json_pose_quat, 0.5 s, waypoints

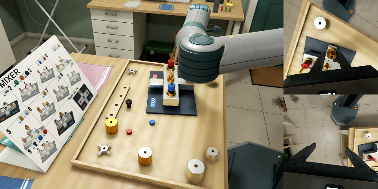R 476 -215 264, 0 0 -100, 0 100 0, 128. L 480 199 101, 0 0 -100, -72 69 0, 49. Base. Camera 300 1063 687, 33 -71 -63, -91 -42 0
{"right": {"position": [0.476, -0.215, 0.264], "rotation": [0.001, 0.000, -1.000, 0.000], "gripper": 0.128}, "left": {"position": [0.480, 0.199, 0.101], "rotation": [0.000, 0.393, -0.919, -0.001], "gripper": 0.049}, "base": [0.000, 0.000, 0.000]}

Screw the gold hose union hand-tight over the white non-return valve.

{"left": {"position": [0.479, 0.200, 0.102], "rotation": [0.001, 0.272, -0.962, -0.002], "gripper": 0.028}, "base": [0.000, 0.000, 0.001]}
